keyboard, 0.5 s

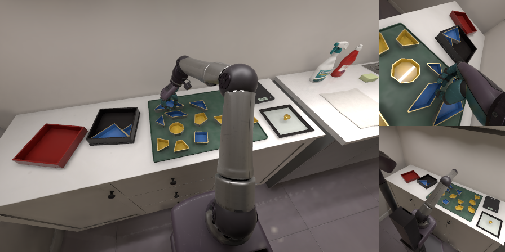R -96 563 592, 12 99 5, -93 13 -35, 14, tips 15 32 124, 24 62 125, 6 61 125, -10 40 66, -21 39 59. Base. Camera 652, 0 77 63, 100 0 0

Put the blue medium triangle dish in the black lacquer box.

> d108 f12 w46 q27
